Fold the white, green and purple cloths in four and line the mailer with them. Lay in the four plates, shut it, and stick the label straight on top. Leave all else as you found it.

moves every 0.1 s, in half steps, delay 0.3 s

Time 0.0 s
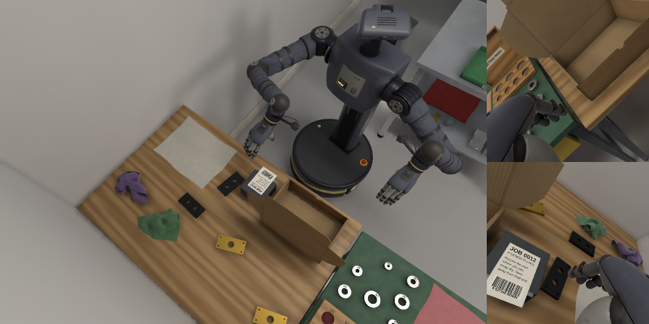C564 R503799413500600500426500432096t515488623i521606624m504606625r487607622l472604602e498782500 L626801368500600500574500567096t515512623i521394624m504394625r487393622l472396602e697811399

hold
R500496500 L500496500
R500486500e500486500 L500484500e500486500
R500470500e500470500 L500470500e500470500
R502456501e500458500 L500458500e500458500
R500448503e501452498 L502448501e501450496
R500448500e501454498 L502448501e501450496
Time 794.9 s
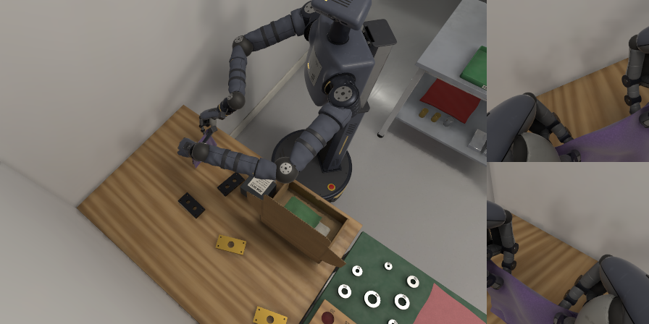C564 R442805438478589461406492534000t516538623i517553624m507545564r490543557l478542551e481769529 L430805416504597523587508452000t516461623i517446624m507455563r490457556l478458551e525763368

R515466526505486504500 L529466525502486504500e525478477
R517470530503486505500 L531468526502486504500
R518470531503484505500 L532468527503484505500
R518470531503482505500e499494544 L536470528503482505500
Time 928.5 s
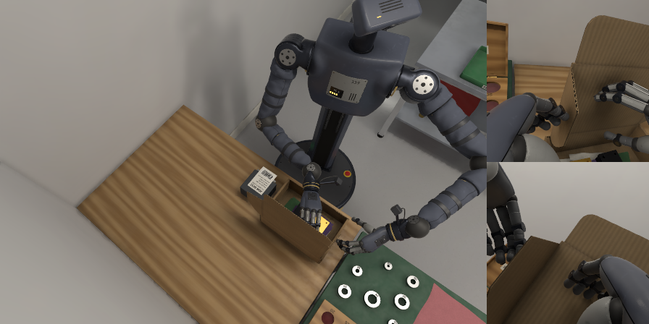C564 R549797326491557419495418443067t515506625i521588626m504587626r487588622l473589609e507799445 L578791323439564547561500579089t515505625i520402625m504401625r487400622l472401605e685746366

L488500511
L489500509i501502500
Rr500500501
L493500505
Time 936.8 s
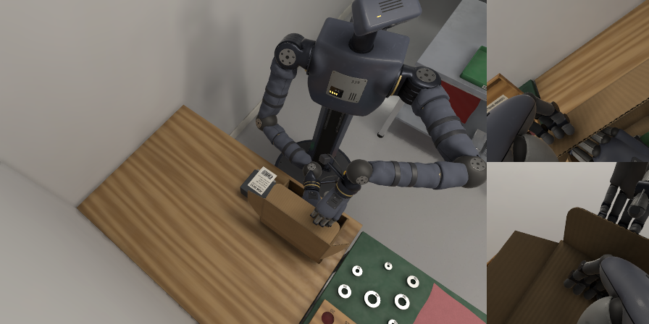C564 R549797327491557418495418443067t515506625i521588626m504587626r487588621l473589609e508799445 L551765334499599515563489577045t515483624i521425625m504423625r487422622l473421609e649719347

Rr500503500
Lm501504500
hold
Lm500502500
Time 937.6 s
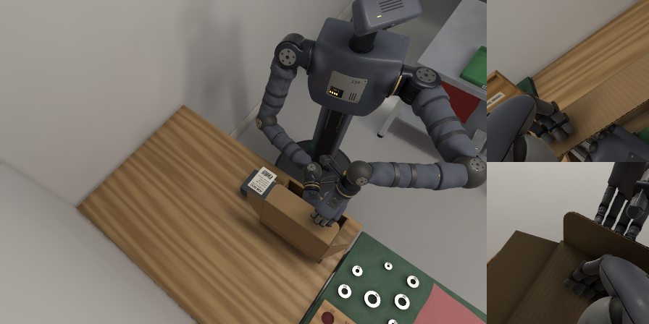C564 R549797326491557419495418443067t515506625i521588626m504587626r488589622l472591609e508799445 L552766335500599516563488577044t515483624i521424625m504426625r487422622l473421609e649719347

R496508520r500516499l497515492 L500512506503500497500m500500501
R497514537m500504499r499514498l500508495 L501516508
R497518547r498509498l502500500 L501516508504500498500m500498501
R493516549r499499500l502498501 L499514507504502498500
R488510548501500498500r500493501l501498501e479504540 L499514504504502498500m500494502
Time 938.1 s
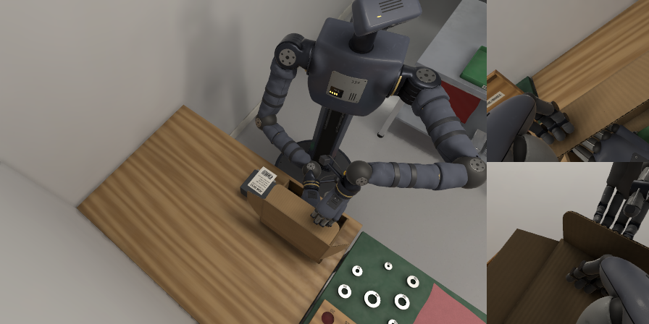C564 R549798329491557419495418443090t515494625i521599626m504599626r489603621l470602604e507800449 L552767335501599516563487577043t515483624i521424625m504428624r487422622l473421609e649719347

R484506547505502497500r500493502e475500539 L500514503504500498500m500492502
R480502549511502493500e476498537 L499514502m499491502
R477498549515502489500r500498501e475496539 L500512500m499490502
R474498549517504486500r500499500e472492536 L500512500503500497500
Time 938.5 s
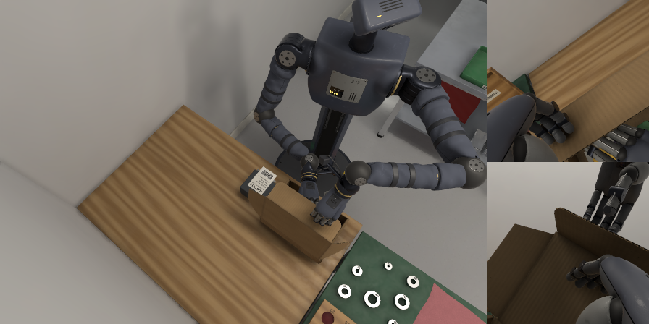C564 R547801340492558419494419442091t515494625i521600626m504599625r487603621l472600605e503801459 L552769337502598518563485576042t515483624i521424625m504429624r487422622l473421609e648720347

R468498547519504484500e466488534 Lm500491503
R464498546520504483500e463486532 L498510499
R462498542521504481500e460482529 L498510499503500500500
R459500539521504481500e458478525 L500510500
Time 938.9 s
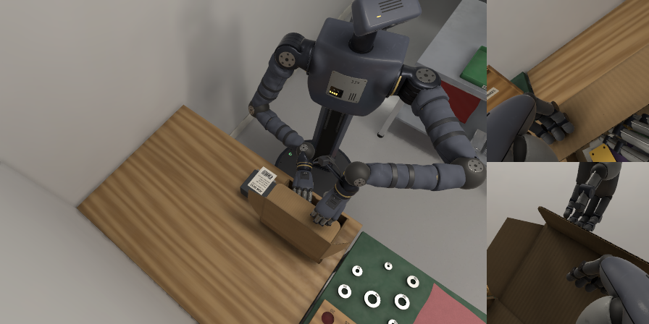C564 R543801352495567426486426434091t515494625i521600626m504599625r487600622l472600605e497799467 L553770337503598519563484576044t515483624i521424625m504424624r487422622l473421609e648720347

R458502535519502484500 L500510500
R454498532516502484500 L499510502503500497500
R452496532515502482500 L497510500
R449494533514502480500 L497512500m501496501
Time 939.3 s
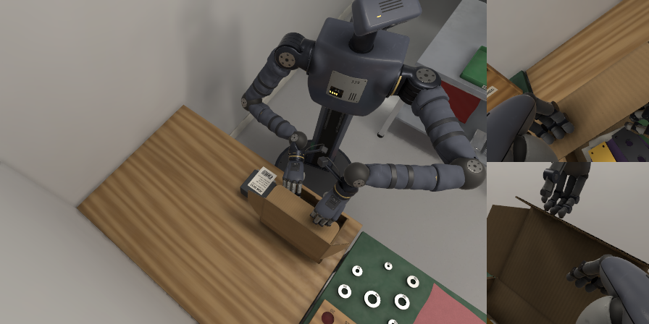C564 R535801361504578437474440424091t515494625i521600626m504599625r487600622l472600605e488795473 L553771337503598519563483576046t515483624i521424625m504422626r487422622l473421609e648721347

R449492533512502479500 L497512500503502500500
R446490533511502478500e442444538 L499512502m501497500
R446488533509502476500e442438540 L500510500504500498500
R447488531508504475500e448434543 L498510499e497496500
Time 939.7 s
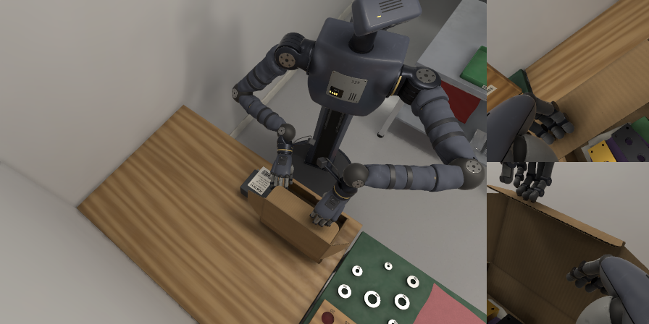C564 R525801369514583445466452419091t515494625i521600626m504599625r487600622l472600605e477787481 L552772337504598520562482576046t515483624i521424625m504422626r487422622l473421609e647721346

R449490530508504475500 L498508499m500497501
R450490528508504475500 L500508500
R453490528508504475500 L500510500
R457488524507504477500 Lm500497502
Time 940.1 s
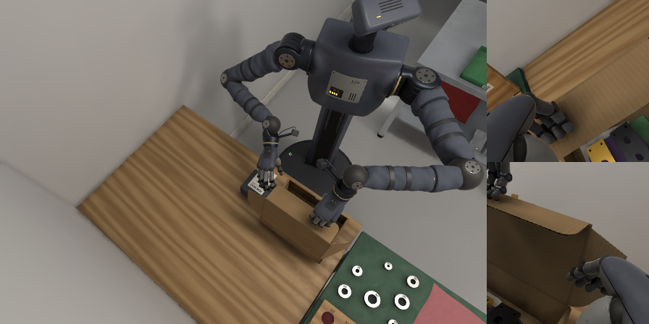C564 R514798376528582450457465417091t515494625i521600626m504599625r487600622l472600605e466772490 L552773337504598521562481576045t515483624i521424625m504423625r487422622l473421609e647721346

R458488519507504477500
R456488512507506477500
R450488500504506477500
R445490488504506477500
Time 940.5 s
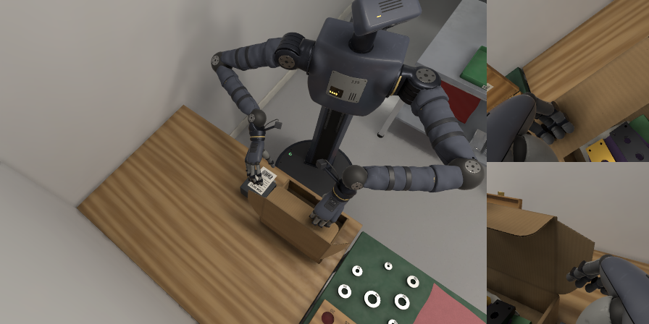C564 R505795382541578453449477417091t515494625i521600626m504599625r487600622l472600605e459756497 L552773337504598521562481576045t515483624i521424625m504423625r487422622l473421609e647721346

R440492478505506478500 Lm499496501
R445492469504506480500
R454492464503506484500
R468494457503504487500
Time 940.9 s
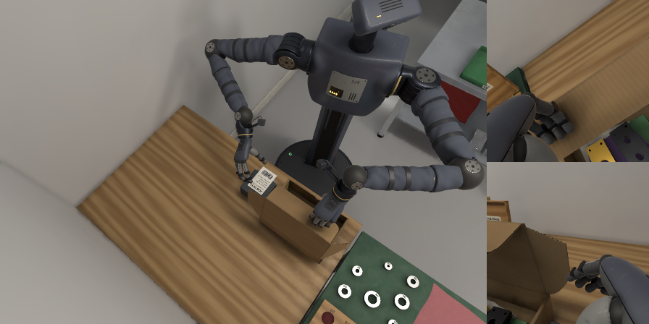C564 R494793382553571454442490419091t515494625i521600626m504599625r487600622l472600605e455745498 L552773337504598521562481576045t515483624i521424625m504423625r487422622l473421609e647721346

R485494446502500488500
R504496446
R522498458500500497500 Lm500496501
R536500470
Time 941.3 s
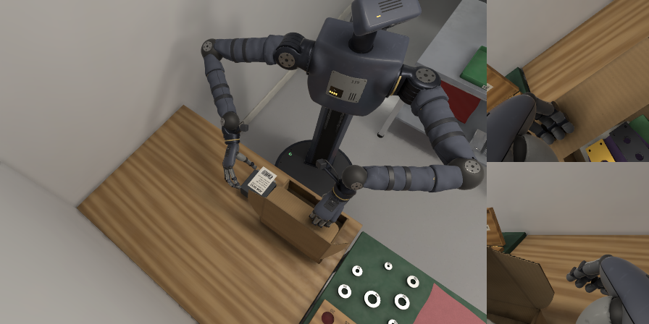C564 R486791374559566453439499421091t515494625i521600626m504599625r487600622l472600605e453747491 L552773337504598521562481576045t515483624i521424625m504423625r487422622l473421609e647721346

R544500472
R542500475
R533500483
R519500490
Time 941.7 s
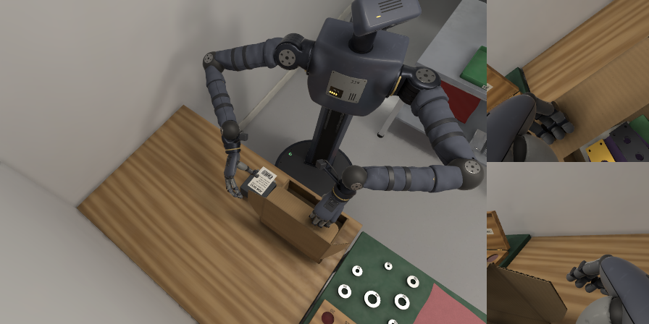C564 R491791365561564454440500420091t515494625i521600626m504599625r487600622l472600605e456757484 L552774337504598521563481576045t515483624i521424625m504423625r487422622l473421609e647721346

hold
Lm500497501
R500500500
hold
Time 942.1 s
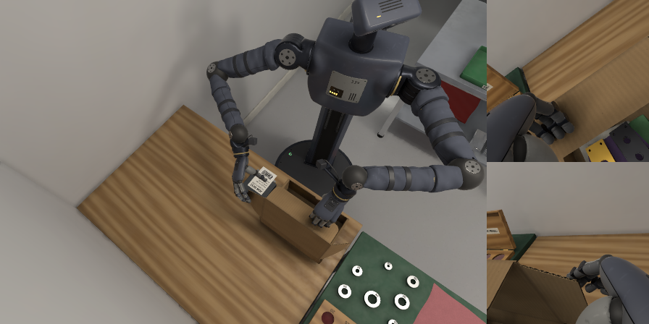C564 R497790362561564454439500420091t515494625i521600626m504599625r487600622l472600605e458762481 L552774337504598521563481576045t515483624i521424625m504423625r487422622l473421609e647721346

R500500503
R500502506
R501504508
R499506510 Lm500498501
R501504511
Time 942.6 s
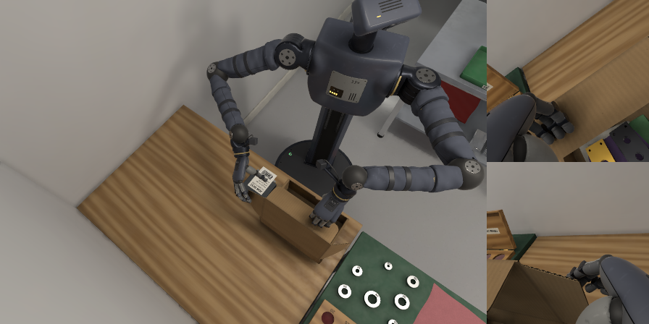C564 R497791363561564454439500420091t515494625i521600626m504599625r487600622l472600605e458762481 L552774337504598521562481576045t515483624i521424625m504423625r487422622l473421609e647721346

R502504510
R504502511
R504500511e496490507
R505500510e495490506
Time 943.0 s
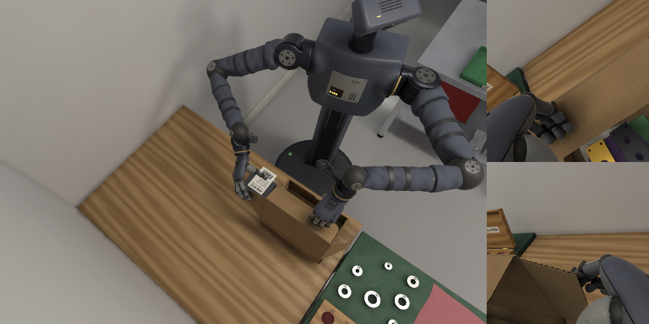C564 R497791365561564453439500421091t515494625i521600626m504599625r487600622l472600605e458761484 L552774337504598521562481576045t515483624i521424625m504423625r487422622l473421609e647721346

R506502508
R508502509 Lm499497501
R508502509
R508502509i500499500
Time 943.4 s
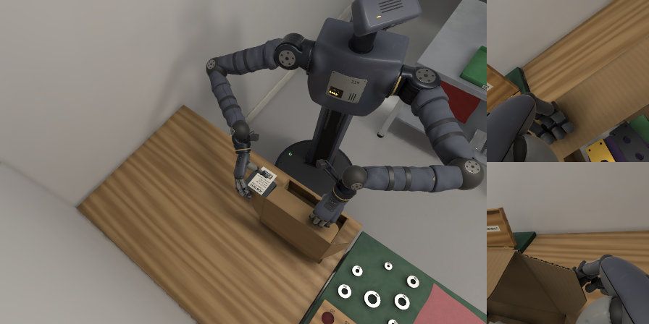C564 R498792367561564453439500421091t515494625i521600626m504599625r487600622l472600605e457759485 L552774337504598522562481576045t515483624i521424625m504424625r487422622l473421609e647721346

R508500509
R508500509i500498500 Lm500496501
R509500508
R509500508 Lr500500499
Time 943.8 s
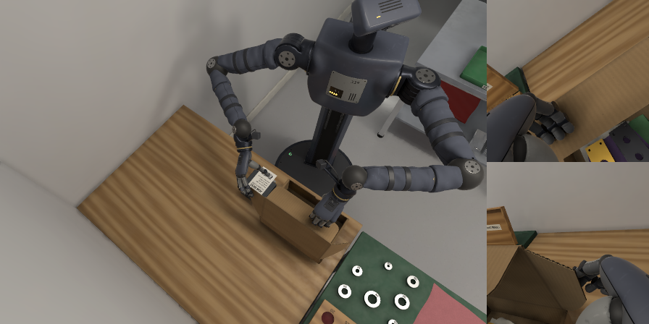C564 R500792369561564453439500421092t515494625i521601625m504600625r487600622l472600605e457759487 L552774337504598522563480576044t515483624i521424625m504424625r487423622l473421609e647721346

R510500506i500496501m500498501 Lm500495501
R512500508
R512500508i500495501m500497501 Lm500494501
R513500506i500494501
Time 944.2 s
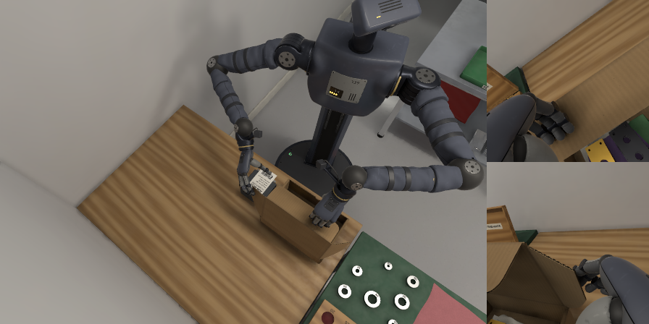C564 R501792371561564453439500421093t515494625i521602625m504601625r487600622l472600605e458760488 L552774337504598522562480576044t515483624i521424625m504425625r487423621l473421609e647721346

R513500506
R515500504500500500500m500498500 Lm500494501
R515500504i500494501m500499499
R513500503i500494502 Lm500493501
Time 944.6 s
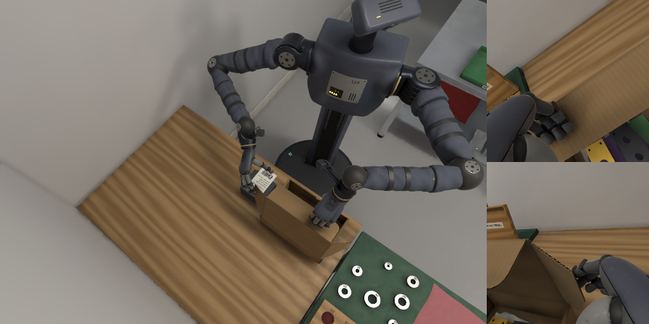C564 R504792372561564453439500421091t515494625i521601625m504599626r487600622l472600605e458761488 L552774337504598522562480576044t515483624i521424625m504424625r487423621l473421609e647721346

R509500502m500501500 Li500499500
hold
Ri501494501
R503500500
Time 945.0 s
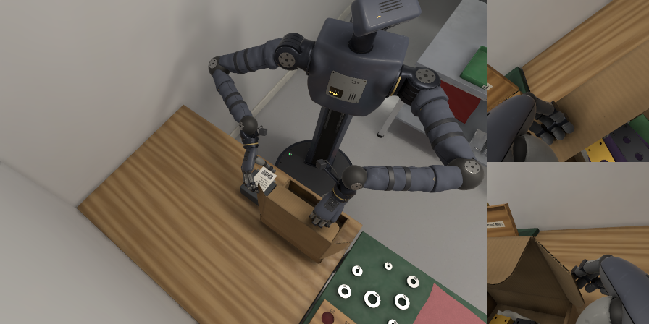C564 R505792373560564453439500421090t515494625i520600625m504598625r487600622l472600605e459762489 L552774337504598522562480576045t515483624i521424625m504424625r487423621l473421609e647721346

Ri501494501
hold
R504500501
R509498502
R513498503
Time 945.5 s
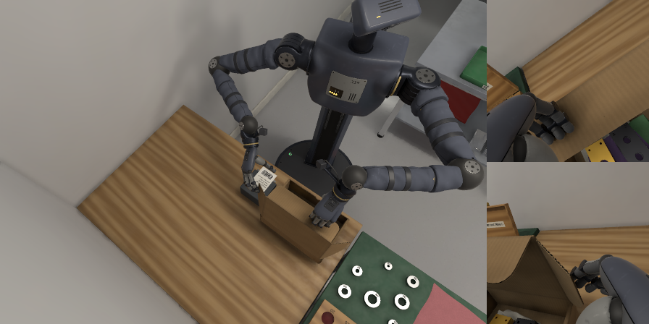C564 R505792373560564453439500421090t515494625i521599625m504599626r487600622l472600605e459762489 L552774337504598522562480576045t515483624i521423625m504423625r487423621l473421609e647721346

R515498504 Lm499493502
R515498504i502494502
R514496502
R515496497i502496501
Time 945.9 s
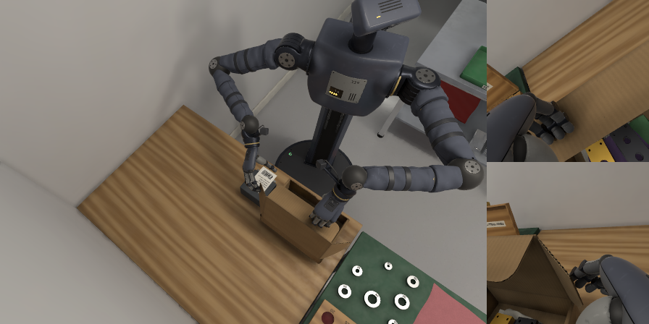C564 R507792374560565453439500421090t515494625i520599625m504599626r487600622l472600605e459763489 L552774337504598522562480576045t515483624i521423625m504423625r487423621l473421609e647721346

R515496497 Lm500495501
R515494497 Lm501495501
R515494497i502498500
R515494494i502498500
